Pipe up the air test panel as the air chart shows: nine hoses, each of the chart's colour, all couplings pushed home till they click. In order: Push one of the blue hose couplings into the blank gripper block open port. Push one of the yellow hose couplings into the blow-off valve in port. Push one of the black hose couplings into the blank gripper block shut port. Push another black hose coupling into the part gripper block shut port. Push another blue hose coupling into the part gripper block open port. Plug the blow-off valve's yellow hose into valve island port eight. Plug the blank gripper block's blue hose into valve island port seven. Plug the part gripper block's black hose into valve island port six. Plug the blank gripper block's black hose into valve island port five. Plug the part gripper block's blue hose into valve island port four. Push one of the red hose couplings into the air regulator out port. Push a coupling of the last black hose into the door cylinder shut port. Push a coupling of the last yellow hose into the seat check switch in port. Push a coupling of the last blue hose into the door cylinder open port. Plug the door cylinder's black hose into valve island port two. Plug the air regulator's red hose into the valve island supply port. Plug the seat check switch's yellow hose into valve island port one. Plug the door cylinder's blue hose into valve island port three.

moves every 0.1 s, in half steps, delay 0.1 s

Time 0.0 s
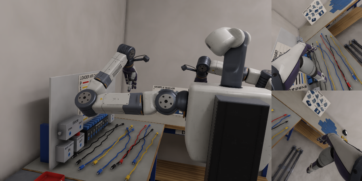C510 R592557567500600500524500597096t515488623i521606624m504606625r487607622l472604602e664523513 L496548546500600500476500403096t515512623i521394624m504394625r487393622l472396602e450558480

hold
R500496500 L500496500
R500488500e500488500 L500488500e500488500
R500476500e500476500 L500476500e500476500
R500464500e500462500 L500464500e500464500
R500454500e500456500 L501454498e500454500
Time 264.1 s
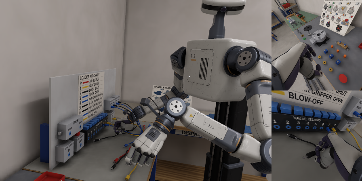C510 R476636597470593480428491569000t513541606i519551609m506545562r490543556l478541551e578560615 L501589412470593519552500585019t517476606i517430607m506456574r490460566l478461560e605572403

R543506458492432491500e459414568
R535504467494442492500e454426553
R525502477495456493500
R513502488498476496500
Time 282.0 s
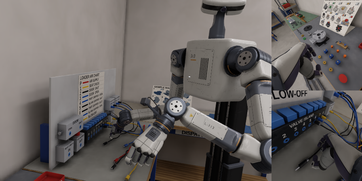C510 R465638586462592495487500599018t517523606i517570608m506543574r490540566l479539559e565580587 L501589412469593519552500585019t517476606i517430607m506456574r490460566l478461560e605572403

R489504479498420499500e499444595
R487508481498420499500e483438592
R487508481500422500500e467434589
R491504486500438500500
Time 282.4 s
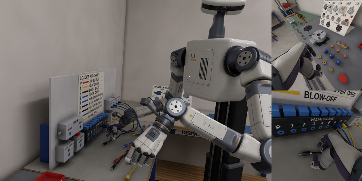C510 R464639581472593477437500578018t516523606i517570608m506543574r490540566l479539559e566570605 L501589412470593519552500585019t517476606i517430607m506456574r490460566l478461560e605572403

R492502491500454500500
R495502496500476500500
hold
hold
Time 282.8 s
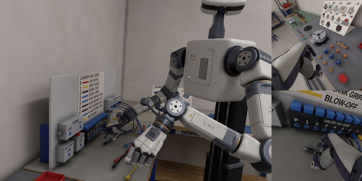C510 R463639578481593470415500552018t516523606i517570608m506543574r490540566l479539559e560561616 L501589412470593519552500585019t517476606i517430607m506456574r490460566l478461560e605572403

R500498500500500500500
hold
R496510502500496500500t501505500i501495500
R490530502500490500500
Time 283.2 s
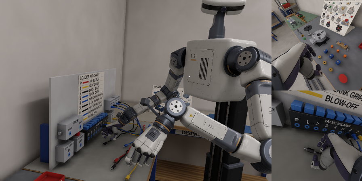C510 R463639578481593470415500552018t517523606i517570608m506543574r490540566l479539559e560561616 L501589412470593519552500585019t517476606i517430607m506456574r490460566l478461560e605572403

R489540501500488500500i501495500
R493538499t500502500i500497500
R497526500t500502500
R500514500t500502500
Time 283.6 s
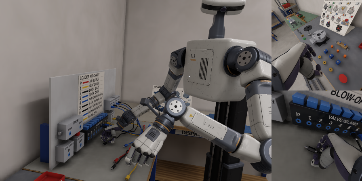C510 R461646578483593468412500547010t517528607i518564608m506543574r490540566l479539559e557562614 L501589412470593519552500585019t517476606i517430607m506456574r490460566l478461560e605572403

Rt500502499i500496498r500500499
Rt500506497i501492496m501500497r500500497l500500498
Rt501509496i502490495
Rt500502502i500497502m500500501r500500501l500500501
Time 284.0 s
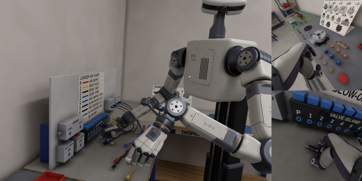C510 R461647578483593468412500547005t518532605i518560606m506543573r490540565l479539559e557563613 L501589412469593519552500585019t517476606i517430607m506456574r490460566l478461560e605572403

Rt499496503i499503503
R500498500t500503500i500497500m500500501r500501501l500500501
Rt501512495i502489494m500500497r500500497l501500497
Rt502515493i503486492
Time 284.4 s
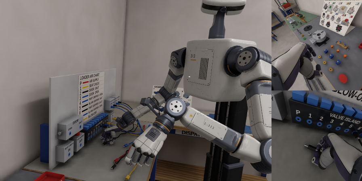C510 R461647578483593468412500547001t518534605i519557607m506543573r490540566l479539560e557563613 L501589412470593519552500585019t517476606i517430607m506456574r490460566l478461560e605572403

Rt501512494i502489494m500500497r500500497
Rt501508497i502492497m500500497r500500497l501501497
Rt500505498i501494498m500500497
Rt500506497i500493497m500500497r500500497l500500498
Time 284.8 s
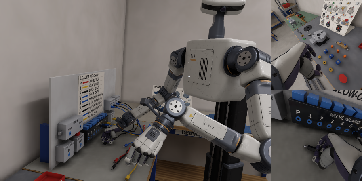C510 R461647578483593468412500547000t518538605i521554606m506543569r490540562l479539556e557563613 L501589412470593519552500585019t517476606i517430607m506456574r490460566l478461560e605572403

Rt500507496m500500497r500501497l500500498
R500498500m500500497l500500498
R500492500r500501498l500501498
R500484500m500501498
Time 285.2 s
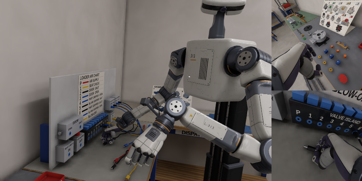C510 R461647578483593468412500547000t518538605i520554607m506543565r490540558l479540553e557563613 L501589412470593519552500585019t517476606i517430607m506456574r490460566l478461560e605572403

R500474500r500501499l500501499
R497468500m500501499l500501499
R497458500m500501499r499501499
R500454500r499501499e495468527
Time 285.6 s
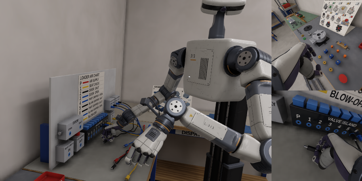C510 R461642578483593468412500547000t518538605i520554607m506544563r490542557l478541551e557560617 L501589412470593519552500585019t517476606i517430607m506456574r490460566l478461560e605572403

R501466498e494476522
Rr500501499e496488510
hold
hold
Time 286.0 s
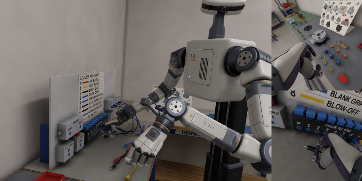C510 R461636578483593469412500547000t518538605i520554607m506545562r490542556l478541551e557557619 L501589412470593519552500585019t517476606i517430607m506456574r490460566l478461560e605572403

R522496511500516503500
R545490524503534505500
R566486537506552508500t501509496i501492496
R568484544509564511500t501510495i501490495
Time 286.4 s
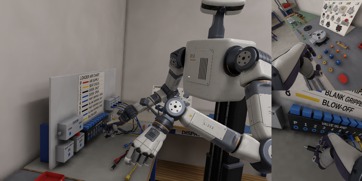C510 R466635581477593472419497559000t518538605i520554607m506545562r490543556l478541551e569562615 L501589412470593519552500585019t517476606i517430607m506456574r490460566l478461560e605572403

R557490550511570509500t501512493i501488493e584556417
R537494551512572508500t501515491i501486491e547556413
R516498551513574506500t502517490i502485490e513556413
R505500552514574505500t502518489i503483489e486558410
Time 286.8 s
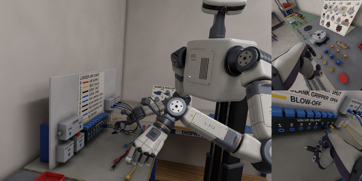C510 R475633590464593490450490586000t518538606i520553607m506545562r490543556l478541551e580570603 L501589412469593519552500585019t517476606i517430607m506456574r490460566l478461560e605572403

R489498552516574503500e453554414
R475498550514572502500e423548418
R449502551514572502500e386540421
R432510550513568501500e362526429
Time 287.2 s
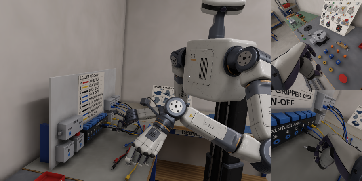C510 R474632602463591518498480598000t518538606i519553607m506545562r490543556l478541551e573580586 L501589412470593519552500585019t517476606i517430607m506456574r490460566l478461560e605572403

R430514537508546499500t503518488
R443516522504522498500
R469510510
hold
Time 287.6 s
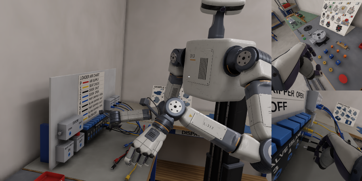C510 R462635610472590534529474592000t518538606i519553607m506545562r490543556l478541551e550583576 L501589412470594519552500585019t517476606i517430607m506456574r490460566l478461560e605572403

Rt502517490i503485490
Rt502513493i503488493r500501499l500501500
Rt501508496i502492496
Rt501509496
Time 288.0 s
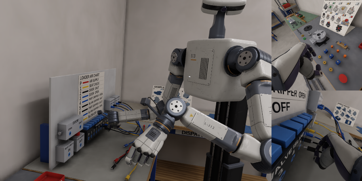C510 R461635611472590534530474592000t518538606i519553608m506545562r490543555l478542551e548583576 L501589412470593519552500585019t517476606i517430607m506456574r490460566l478461560e605572403

hold
Rt500509495
hold
hold
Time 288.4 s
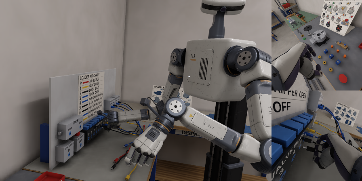C510 R461636611472590534530474592000t519538606i523553608m506545562r490544555l478542551e549583576 L501589412470593519552500585019t517476606i517430607m506456574r490460566l478461560e605572403

Rr500500501
hold
hold
hold
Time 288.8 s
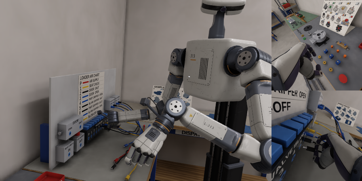C510 R461636611472590534530474592000t519538606i523553608m506545562r490543556l478542551e549583576 L501589412470593519552500585019t517476606i517430607m506456574r490460566l478461560e605572403

hold
hold
hold
hold
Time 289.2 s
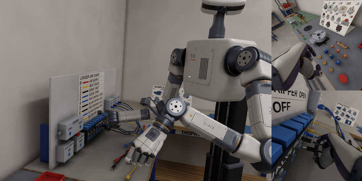C510 R461636611472590534530474592000t519538606i523553608m506545562r490543556l478542551e549583576 L501589412470593519552500585019t517476606i517430607m506456574r490460566l478461560e605572403

hold
hold
hold
hold
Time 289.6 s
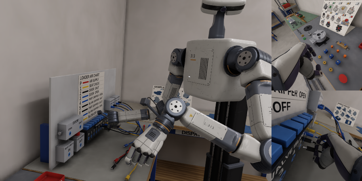C510 R461636611472590534530474592000t519538606i523553608m506545562r490543556l478542551e549583576 L501589412470593519552500585019t517476606i517430607m506456574r490460566l478461560e605572403

hold
hold
hold
hold
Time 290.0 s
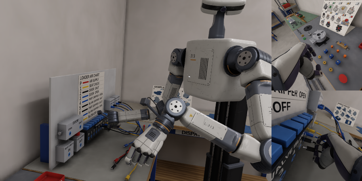C510 R461636611472590534530474592000t519538606i523553608m506545562r490543556l478542551e549583576 L501589412470593519552500585019t517476606i517430607m506456574r490460566l478461560e605572403

hold
hold
hold
hold
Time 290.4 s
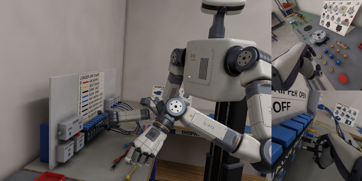C510 R461636611472590534530474592000t519538606i523553608m506545562r490543556l478542551e549583576 L501589412470593519552500585019t517476606i517430607m506456574r490460566l478461560e605572403

hold
hold
hold
hold
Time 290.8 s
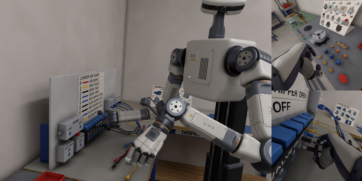C510 R461636611472590534530474592000t519538606i523553608m506545562r490543556l478542551e549583576 L501589412470593519552500585019t517476606i517430607m506456574r490460566l478461560e605572403

hold
hold
hold
hold
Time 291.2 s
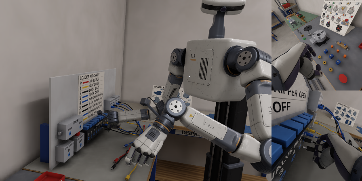C510 R461636611472590534530474592000t519538606i523553608m506545562r490543556l478542551e549583576 L501589412470593519552500585019t517476606i517430607m506456574r490460566l478461560e605572403

hold
hold
hold
hold
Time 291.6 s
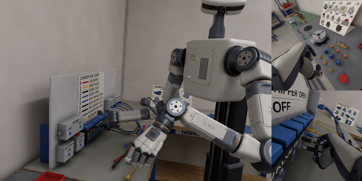C510 R461636611472590534530474592000t519538606i523553608m506545562r490543556l478542551e549583576 L501589412470593519552500585019t517476606i517430607m506456574r490460566l478461560e605572403

hold
R497506500
R496510502
R495510503
R495502503
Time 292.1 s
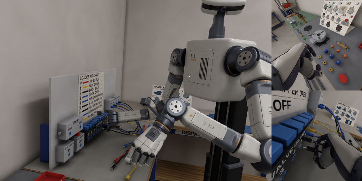C510 R461637611472590534530474592000t519538606i523553608m506545562r490543556l478542551e548583576 L501589412470593519552500585019t517476606i517430607m506456574r490460566l478461560e605572403

R493500502
R492498501
R490498499
R490496499
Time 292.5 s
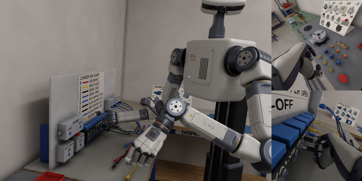C510 R459637611472590534530474592000t519538606i523553608m506545562r490543556l478542551e546583575 L501589412470593519552500585019t517476606i517430607m506456574r490460566l478461560e605572403

R490496496
R491494495
R491496495t500511494i498491494
Rt500513493i498489493
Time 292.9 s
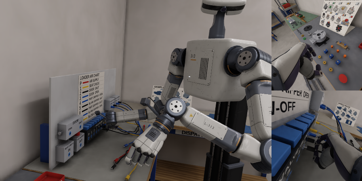C510 R458636611472590534530474592000t519538606i523553608m506545562r490543556l478542551e545582575 L501589412470593519552500585019t517476606i517430607m506456574r490460566l478461560e605572403

Rt501515491i500486491
R497500500t501511494i502490494r500500499
Ri502489494
R496498499t502514492i502487492
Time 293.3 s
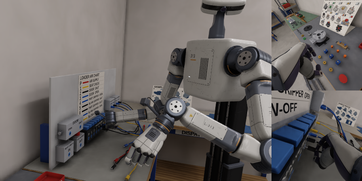C510 R457636610472590534530474592000t518538606i520554608m506545562r490543556l478542551e545582575 L501589412470593519552500585019t517476606i517430607m506456574r490460566l478461560e605572403

R489494498t502516490i502485490
R481494497t502517489i503484489
R475496502t503519487i504482487
R473498503
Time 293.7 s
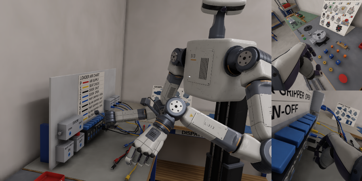C510 R456635610472590534530474592000t517538606i519553608m506545562r490543555l478542551e543582574 L501589412470593519552500585019t517476606i517430607m506456574r490460566l478461560e605572403

R472496505500500503500
R472498505
hold
R487500502t503518488i504482488
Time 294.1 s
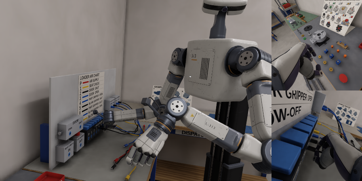C510 R455635610472590534531474592000t517539606i519554607m506545562r490543555l478542551e541582574 L502589412469593519552500585019t517476606i517430607m506456574r490460566l478461560e605572403

R500500500
R507500498
hold
Rt503517490i504484490
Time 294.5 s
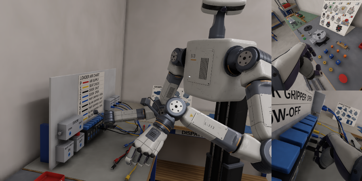C510 R455635610471590534530475592000t517539606i519553607m506545562r490543555l478542551e542582574 L501589412470593519552500585019t517476606i517430607m506456574r490460566l478461560e605572403

Rt502513493i503488493
Rt501510495i502490495
Ri502490494
Rt501505496i501496496m500500502r500499502l500499501
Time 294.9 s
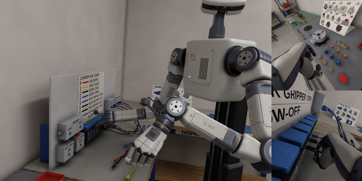C510 R455635610472590534530474592000t517538606i519554608m506545562r490543555l478542551e543582574 L501589412470593519552500585019t517476606i517430607m506456574r490460566l478461560e605572403

Rt500494499i499507499m500499506r500499504l501498505
Rt499487501i497515500m500499510r500499506l501496506
Rt499486502i498516501r500499505l501498506
Rt500490502m500500505
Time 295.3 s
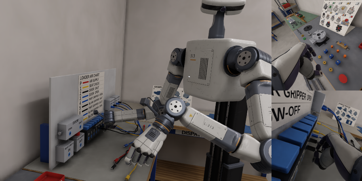C510 R455635610472590534530474592004t517533606i518560607m507544568r490542560l478540555e543582574 L501589412470593519552500585019t517476606i517430607m506456574r490460566l478461560e605572403

Rt500496500i500503500m500500503r500500502l500500503
Rt500499499r500500502
hold
R503496503r500500502
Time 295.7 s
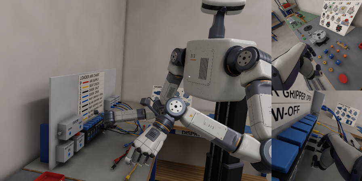C510 R456635610472590534530474592018t517523607i517570608m506544574r490542563l478539559e543582574 L501589412470593519552500585019t517476606i517430607m506456574r490460566l478461560e605572403

R506490505r500499501
R509482508r500499501
R512474511r500499501
R518462510
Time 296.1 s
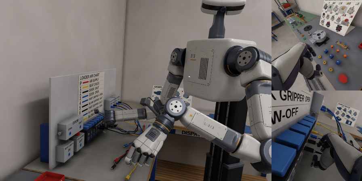C510 R457634611472590534530474592018t517524606i517570608m506544574r490541565l478539560e544582575 L501589412470593519552500585019t517476606i517430607m506456574r490460566l478461560e605572403

R530454505500498500500
R547450488497488500500e567502530
R568456472494474500500
R572474457492456501500
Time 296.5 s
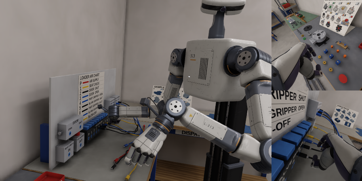C510 R464624610470590532525476594018t517524606i517570608m506544574r490540566l478539560e558583581 L501589412470593519552500585019t517476606i517430607m506456574r490460566l478461560e605572403

R567494445489440501500
R559508440487432499500e618460566
R554512436486428498500e604444576
R551514436486428495500e584434580
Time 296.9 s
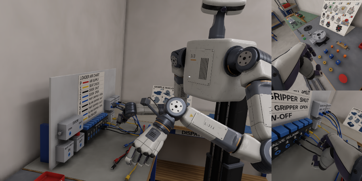C510 R477622598461592511486483597018t517523606i517570608m506544574r490540566l478539560e582576592 L501589412470593519552500585019t517476606i517430607m506456574r490460566l478461560e605572403

R553514434487428494500e567426581
R554514436488430492500e546424584
R555518434487430491500e528422583
R551538436488432489500e504434571
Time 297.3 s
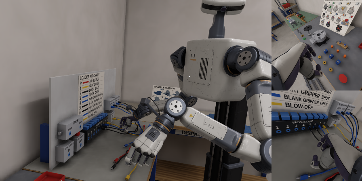C510 R486625586466593488446491584018t517523606i517570608m506544574r490540566l478539560e591565604 L501589412470593519552500585019t517476606i517430607m506456574r490460566l478461560e605572403

R543560442491438492500e485454553
R526570462494460495500
R510564482497482497500
R501540496
